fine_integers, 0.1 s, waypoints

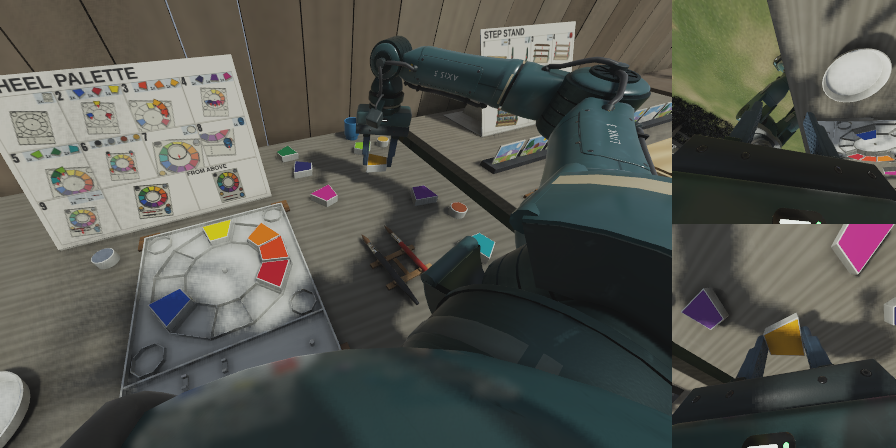R 439 -461 66, 0 0 -100, 73 68 0, 46. L 286 326 156, -32 -20 -93, 73 -68 -10, 58. Base. Head -39 46. Camera 92 -51 386, 54 -44 -72, -63 -78 0
43932,-46112,6556,-12555,-28785,-9,4611,28595,32625,15631,27671,12363,-5865,5819,0,0,0,-6806,7989

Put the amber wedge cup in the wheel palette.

44702,-39964,7440,-16716,-26623,1,4299,28591,32632,15722,27668,12361,-5871,5819,5,-13,0,-6787,7982
